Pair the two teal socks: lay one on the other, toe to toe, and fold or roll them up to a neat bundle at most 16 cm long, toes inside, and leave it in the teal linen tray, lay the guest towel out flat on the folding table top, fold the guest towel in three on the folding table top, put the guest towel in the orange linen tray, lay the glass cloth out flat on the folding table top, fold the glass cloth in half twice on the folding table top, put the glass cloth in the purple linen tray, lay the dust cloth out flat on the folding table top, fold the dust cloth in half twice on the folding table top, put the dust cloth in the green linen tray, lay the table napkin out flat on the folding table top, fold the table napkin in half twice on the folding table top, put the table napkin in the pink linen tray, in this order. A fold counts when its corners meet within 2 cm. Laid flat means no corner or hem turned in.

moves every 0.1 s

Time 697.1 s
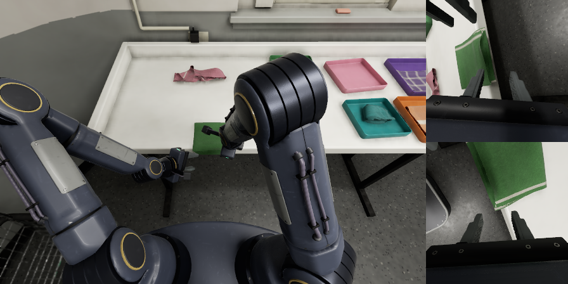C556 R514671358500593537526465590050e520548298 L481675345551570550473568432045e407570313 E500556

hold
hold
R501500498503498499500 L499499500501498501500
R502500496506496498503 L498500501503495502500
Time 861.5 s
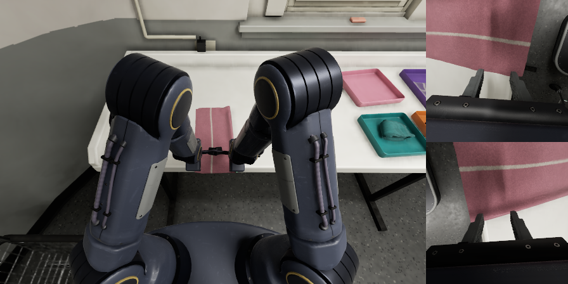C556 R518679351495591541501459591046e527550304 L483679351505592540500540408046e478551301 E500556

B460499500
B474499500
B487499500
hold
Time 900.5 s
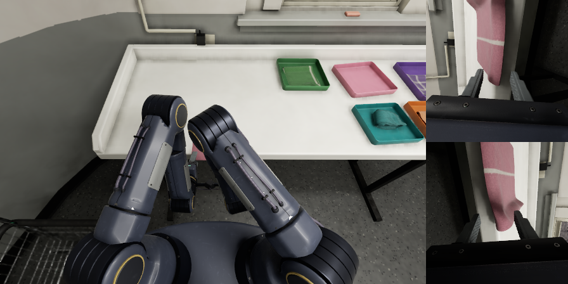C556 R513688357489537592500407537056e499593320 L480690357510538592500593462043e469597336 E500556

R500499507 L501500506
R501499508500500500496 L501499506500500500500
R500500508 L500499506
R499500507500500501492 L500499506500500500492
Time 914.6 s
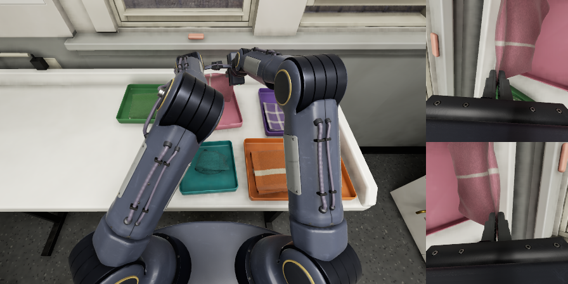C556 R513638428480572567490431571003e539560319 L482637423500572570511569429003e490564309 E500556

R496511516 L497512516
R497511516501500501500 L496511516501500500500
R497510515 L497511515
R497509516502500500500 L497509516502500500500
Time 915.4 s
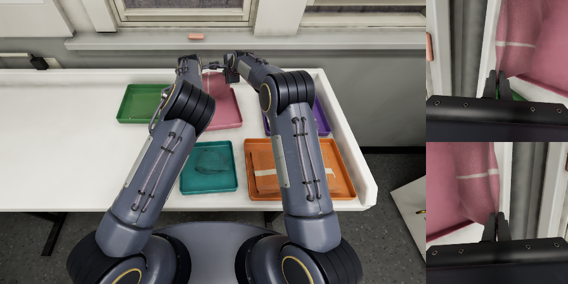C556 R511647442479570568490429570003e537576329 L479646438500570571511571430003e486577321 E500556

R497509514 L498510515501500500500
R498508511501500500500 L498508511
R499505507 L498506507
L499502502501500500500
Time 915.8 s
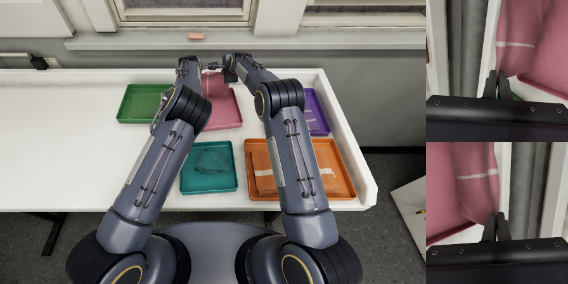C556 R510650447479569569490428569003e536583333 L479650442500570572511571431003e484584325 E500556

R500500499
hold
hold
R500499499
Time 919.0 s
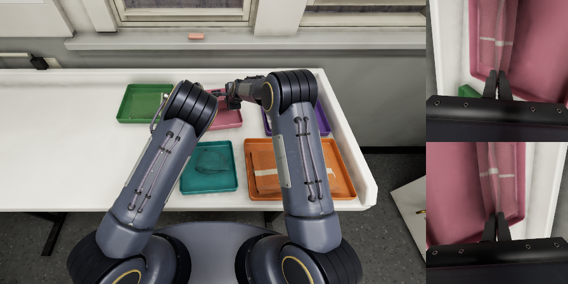C556 R514671423481579558489440579003e537574329 L482670418502580560511560421003e488576320 E500556

hold
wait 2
R500497499 L499497499501500500500
R499494500501500501500 L499494500
R499490501502500501500 L500491500502500500500
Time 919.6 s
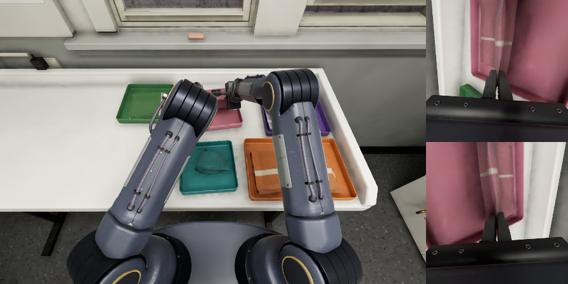C556 R514670423481579558490439579003e538574329 L482669418501579561511561421003e487575319 E500556

R500489501503500500500 L500488501503500500500
R499488501503499500500 L499488501503500500500
R499488502503499500500 L499488502503500500500
R499488503503500501500 L499489503503500500500
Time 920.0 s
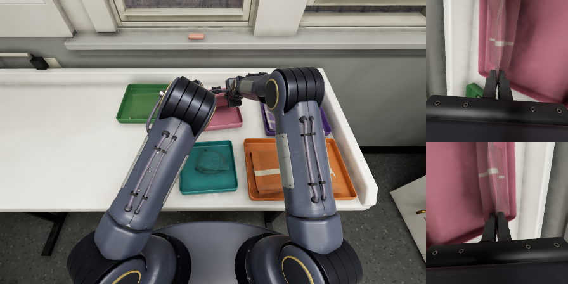C556 R514666424480577561489436576003e539572328 L482665419502577564511564424003e487573318 E500556

R499489502503500501500 L499489503503500500500
R500491502503500500500 L499491502503500500500
R500493501 L499493501
R499496500501500500500 L499496500501500500500
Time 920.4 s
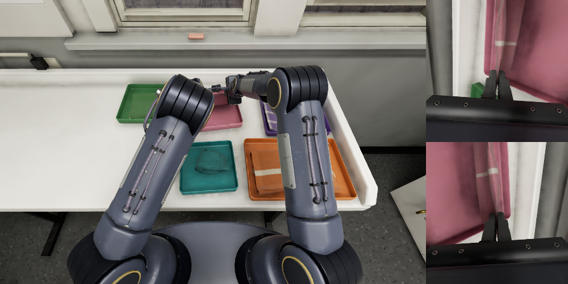C556 R514662425480574564489433574003e539570327 L482662420501574567511566426003e486571318 E500556

hold
R500499499 L500499499
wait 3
R500501498499500500500 L500502498
R500504496 L500505496499500500500
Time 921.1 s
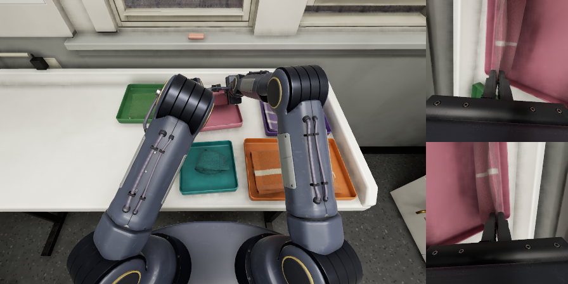C556 R514662425480574564490434574003e539570327 L482661421501574567511567426003e486571318 E500556

R501507494498500499500 L500509494497500500500
R501510492497500499500 L501511492496500500500
R501511491496500499500 L501511492497500500500
R501511491496500499500 L501511491497500500500
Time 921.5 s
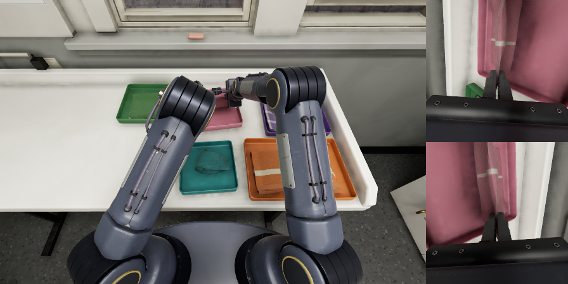C556 R514666423480577561489437577003e539571327 L483666418501577564511564424003e487573318 E500556

R500511491497500499500 L500512491497500500500
R500512491497500500500 L501512491497500500500
R500511492498500500500 L501511492498500500500
R501510492498500500500 L501511491498500500500
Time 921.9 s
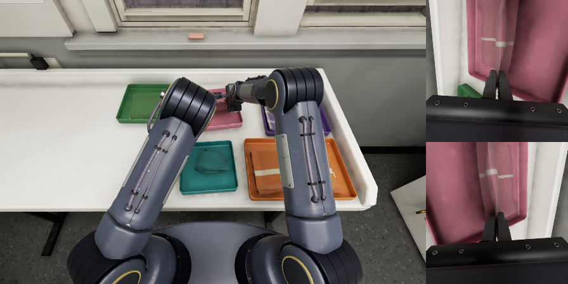C556 R514671420481579558489440579003e539572328 L483671415501579561511561421003e487574319 E500556

R501510491498500499500 L500511491498500499500
R502511491498500499500 L500511491498500499500
R501511491498500500500 L500510491498500500500
R501511491497500500500 L501511490497500500500
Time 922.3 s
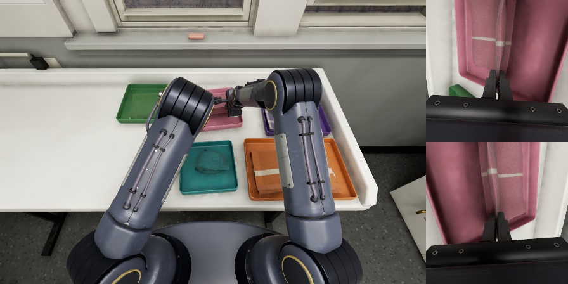C556 R515676416481581555488442581003e539573329 L483676412502581559511558420003e486574320 E500556

R501511491497500500500 L502511490497500499500e506507501
R501511490497500499500 L501511491496500499500e506507502
R501511491496500499500 L501511491496500500500e503507502
R501510492496500499500 L500510492496500500500e501506503
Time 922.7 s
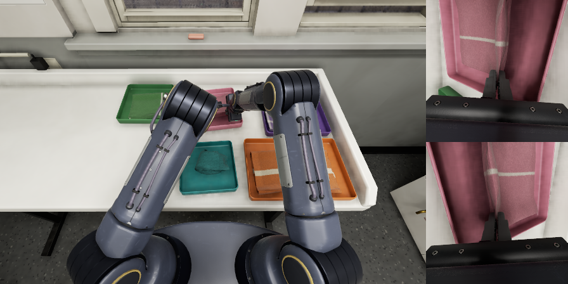C556 R515681413482584551488446583003e538575329 L484681408502584555512554417003e487577320 E500556

R501508494 L500509493
R501506495499500500500 L500505495499500499500
R500504496499500500500 L500503497
L500501498
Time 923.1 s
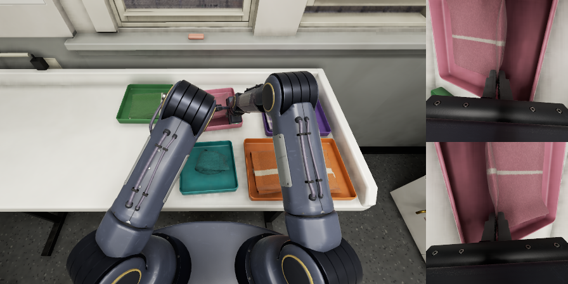C556 R516684411482585550488448585003e538576330 L484683407503585553512552416004e487577321 E500556

hold
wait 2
R500499500500500500519 L499500499499500500519
R500498501 L499499501
R500497502500500500522 L499497502499500500522
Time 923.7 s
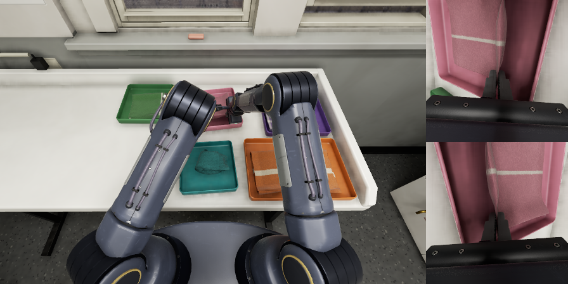C556 R516684412482585549488448585003e538576330 L484683407503585552512552415004e487577321 E500556

R500496500 L500496500
R500495495500500500515 L501494495500500500511
R500494489 L501494489
R501495486 L502494487
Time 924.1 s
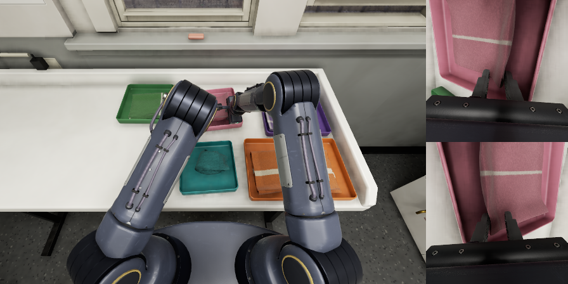C556 R516682410482585549488448585027e539574329 L484682405503585552512551415026e487576320 E500556

R502495487 L501495488
R502494490 L501495490
R501492492 L500493491500500500506
R501492492500500500503 L501491491500500500504
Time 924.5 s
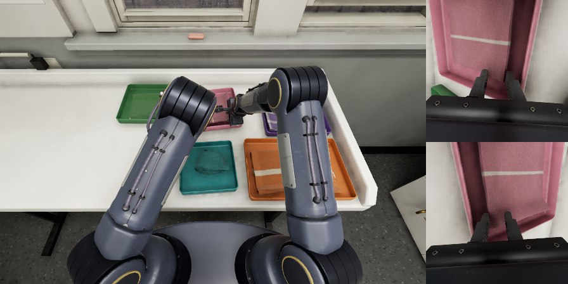C556 R517680406482585549488448585027e540570327 L485680401503585552512551415032e487572317 E500556

R501490492 L501489492
R500489493 L500489493
R499491495 L500491495
R499492497 L500493496
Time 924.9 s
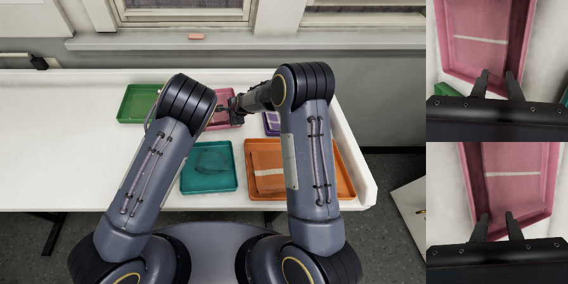C556 R517676403482585549488448585030e540567325 L485676399503585552512551415030e487568315 E500556

R500490497 L500491497
R501486497 L500487497
R501481496 L500482497
R500478496 L500478497e508493487
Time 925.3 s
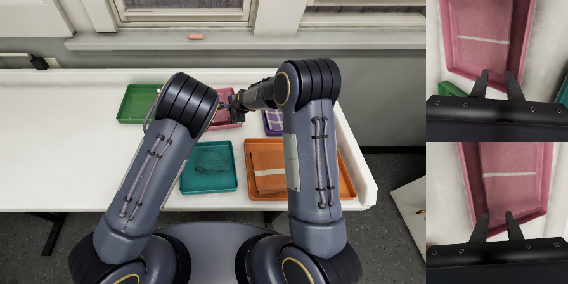C556 R517671402482585549488448585030e540563322 L485671398503585552512551415030e488565312 E500556

R500477496 L500477497e508493487
R500480496 L501480497
R500487498e496494494 L500487498
Re496499499
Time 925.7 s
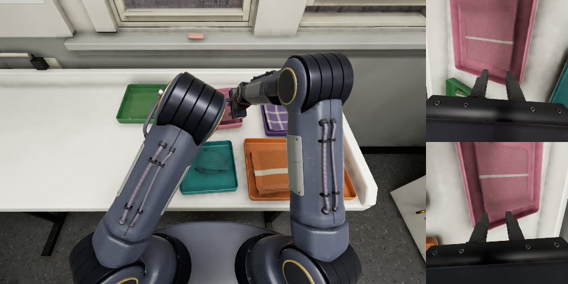C556 R517663402482585549488448585030e540558318 L486663397503585552512551415030e490562307 E500556

hold
R499499499
hold
hold
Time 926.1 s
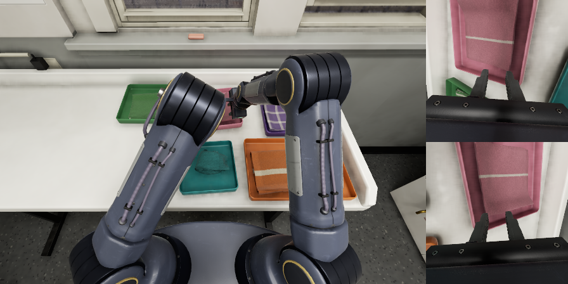C556 R517664402482585549488448585030e539558318 L486663397503585552512551415030e490562307 E500556

R506494493500501499508 L493494493500500500508
R513488487499502499523 L486488488500500501523
R519482480499503499500 L479481482500501501500
R524479475499504499538 L474478478499502501538
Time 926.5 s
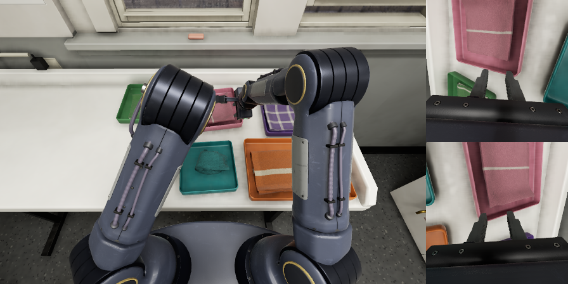C556 R523658396485586549490449586042e541554313 L479658392503586552511551415037e486557304 E500556

R525479473500504498500 L471479475
R525480471500504498526 L470480474499501501532
R524483470499504498500 L471482473498501502500
R524484469498503498507 L471484472498502502510
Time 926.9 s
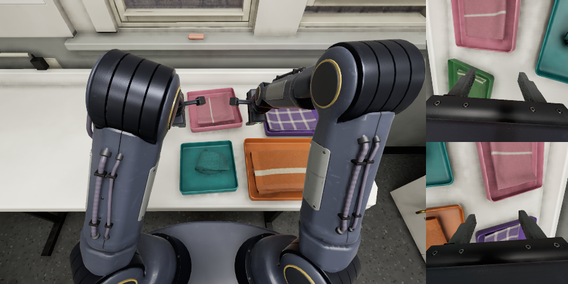C556 R534651384490586549494450586082e545544302 L467650381502587550508550414082e476546297 E500556

R523485468497503498500 L472485471498502502500e483484480
R523485468497503498506 L472486471498501502506
R523486467497503498500 L473486469497501502500
R523487466498503498507 L472487467497501501507
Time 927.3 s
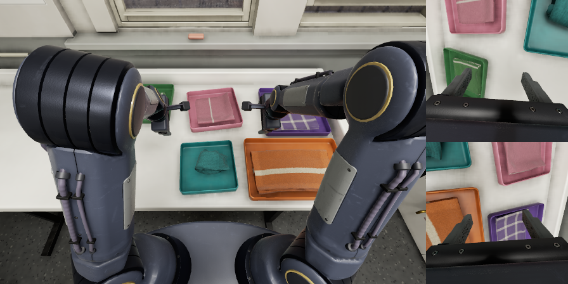C556 R543645371494588546496454588095e549538291 L456644369501588547505547412095e468539288 E500556

R522488465498503498500 L472487467497501501500
R521489464498502498507 L472488466498501502506
R520490464497502498500e507491469 L474490466498501502500
R519491464497503498500 L475492466497501502503
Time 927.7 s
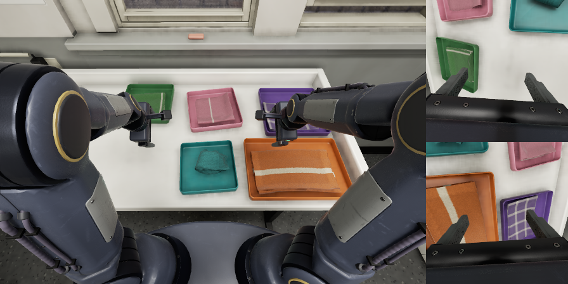C556 R552641357498590544498456590103e554533277 L445640356500590544503544410105e459533276 E500556

R515494471 L480495472e490494479
R510497479499502499500 L486497479498501501500e494497485
R506499489 L493498489e498498493
R502499496499500500506 Le500499498
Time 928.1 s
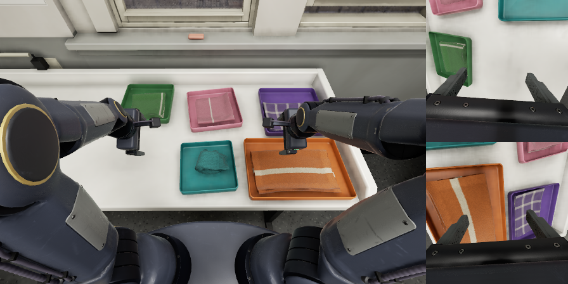C556 R556640350499591542499458591103e557532269 L440639349500591542501542409105e456532269 E500556

L499500499
R500499499500500500500
hold
R500499499500500499506
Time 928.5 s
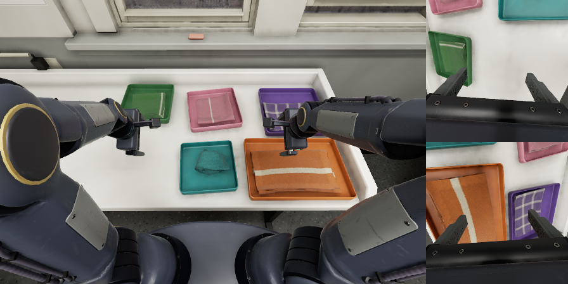C556 R556639350499591542499458591109e557532269 L440639349500591542501542409105e456532269 E500556

R500499499500500500497
hold
R499500499
hold
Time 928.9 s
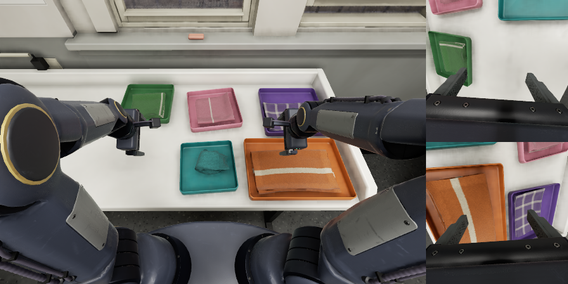C556 R556640350499591542499458591106e557532269 L440639349500591542501542409105e456532269 E500556

hold
hold
hold
hold
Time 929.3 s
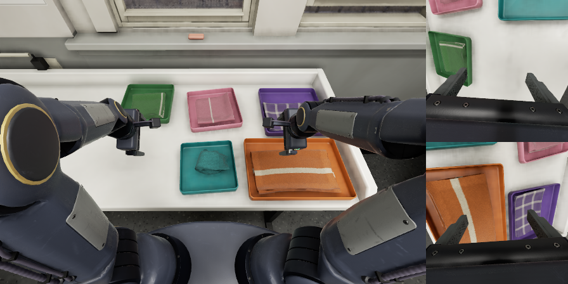C556 R556640350499591542499458591106e557532269 L440639349500591542501542409105e456532269 E500556

hold
hold
hold
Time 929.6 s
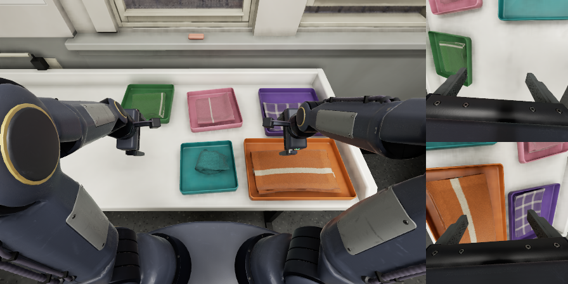C556 R556640350499591542499458591106e557532269 L440639349500591542501542409105e456532269 E500556

hold
R500499499
done
